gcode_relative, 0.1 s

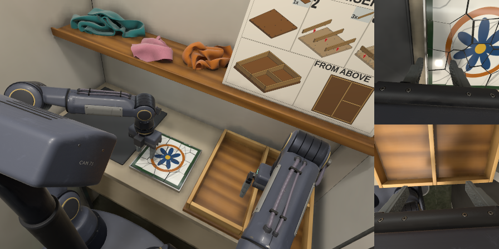R 279 -362 173, 0 0 -100, 0 -100 0, 110. L 361 63 34, 0 0 -100, -7 -100 0, 51. Base. Camera -87 -225 717, 68 21 -70, 41 -91 12

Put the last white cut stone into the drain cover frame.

T2 G91 G1 X-1.3 Y-1.3 Z10.4 A0.0 B0.0 C0.0 S53.5
